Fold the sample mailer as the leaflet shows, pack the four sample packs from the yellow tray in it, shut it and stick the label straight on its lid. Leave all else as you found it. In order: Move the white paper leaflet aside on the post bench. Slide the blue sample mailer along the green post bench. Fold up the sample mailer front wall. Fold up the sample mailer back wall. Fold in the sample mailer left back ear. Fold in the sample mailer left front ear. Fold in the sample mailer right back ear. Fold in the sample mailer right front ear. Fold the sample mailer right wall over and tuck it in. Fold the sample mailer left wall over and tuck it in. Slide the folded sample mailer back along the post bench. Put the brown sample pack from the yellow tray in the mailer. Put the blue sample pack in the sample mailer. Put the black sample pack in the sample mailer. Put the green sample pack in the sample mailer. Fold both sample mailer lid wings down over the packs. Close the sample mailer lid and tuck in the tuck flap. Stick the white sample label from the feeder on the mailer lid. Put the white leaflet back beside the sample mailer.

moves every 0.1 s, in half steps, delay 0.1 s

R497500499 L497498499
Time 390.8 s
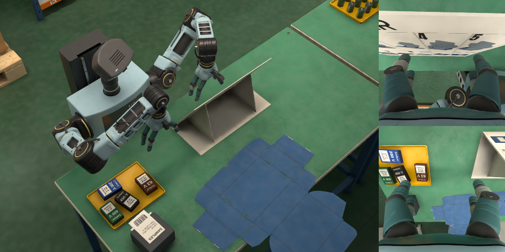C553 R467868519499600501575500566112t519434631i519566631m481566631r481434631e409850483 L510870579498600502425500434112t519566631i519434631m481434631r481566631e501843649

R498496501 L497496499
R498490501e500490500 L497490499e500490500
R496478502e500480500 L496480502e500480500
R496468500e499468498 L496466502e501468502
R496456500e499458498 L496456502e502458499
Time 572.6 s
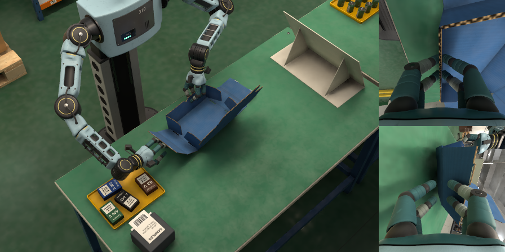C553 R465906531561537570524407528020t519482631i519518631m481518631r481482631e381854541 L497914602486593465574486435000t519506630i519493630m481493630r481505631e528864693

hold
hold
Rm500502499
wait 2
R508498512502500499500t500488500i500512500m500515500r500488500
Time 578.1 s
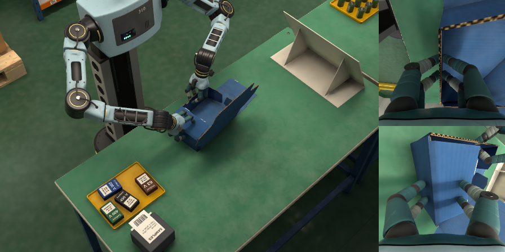C553 R489906557536583543554444562061t519462631i519539631m481539631r481462631e395840535 L499914600477594475575500433000t519506630i519494630m481493631r481505631e528864688

Ri500498500m500499501
hold
Ri500498500m500499501
hold
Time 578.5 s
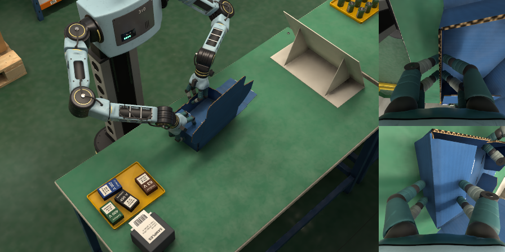C553 R489908557533586539556449565060t519462631i519539631m481538631r481462631e397840535 L499914600477594475575500433000t519506630i519494630m481493631r481505631e528864688

Ri500498500
R500504503495500504500t500503500i500495500m500495500r500505500 Lt500481489i499534475r500462467
R501504504492500509500t500506499i500490499m500490499r500510499
R502504506488500513500m500491499
R502506506485500516500
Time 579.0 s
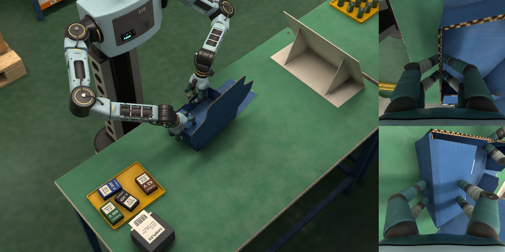C553 R489908557531588536558453566054t519466630i519537631m481537631r481466631e398838535 L499914600477594475575500433000t519506630i519494630m481493631r481505631e528864688

R502508506482500518500t500502500
R503512503482500518500
R503510503482500518500i500494500
R501512504482500516500t500502500
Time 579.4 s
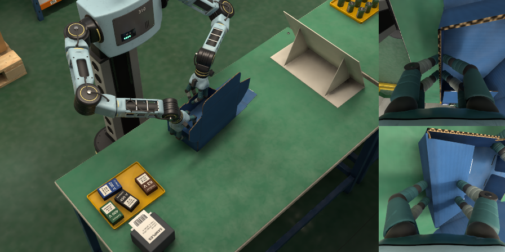C553 R490908558522594527562465570051t519467630i519534630m481534630r481467631e404836536 L499914600477594474575500433000t519506630i519494630m481493631r481505631e528864688

R501516504480500517500 L500506500
R501520504482498518500m500496500
R501524504482500518500t500501500m500496500
R503490500506500495500r500503500
